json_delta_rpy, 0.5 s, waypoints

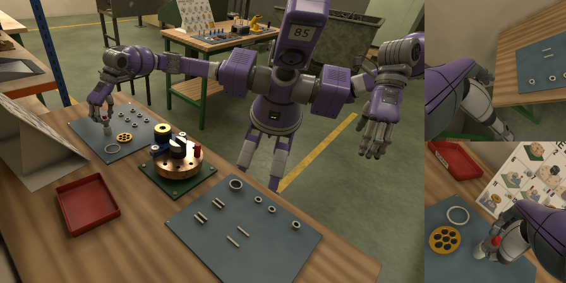R 480 -605 76, 0 0 -100, 98 -19 0, 24, tips 15 27 124, 24 66 125, 6 66 125, -10 42 56. L 487 240 256, 0 0 -100, -100 0 0, 96, tips 15 12 123, 21 -106 124, 4 -106 125, -13 -107 122. Base. Camera 1112 23 604, -77 -23 -60, -34 94 8

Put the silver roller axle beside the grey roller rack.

{"right": {"position": {"x": 0.3, "y": 1.8, "z": 14.8}, "grip": 0.28, "thumb": {"thumb_x": -0.3, "thumb_y": -1.7, "thumb_z": -0.1}, "index": {"index_x": 0.1, "index_y": 2.0, "index_z": 0.2}, "middle": {"middle_x": 0.0, "middle_y": 1.1, "middle_z": 0.0}, "ring": {"ring_x": 0.1, "ring_y": -0.8, "ring_z": 0.3}}, "left": {"position": {"x": -0.1, "y": 0.1, "z": 0.0}}, "base": {"forward": 0.0, "left": -0.1, "turn_left": 0.0}}
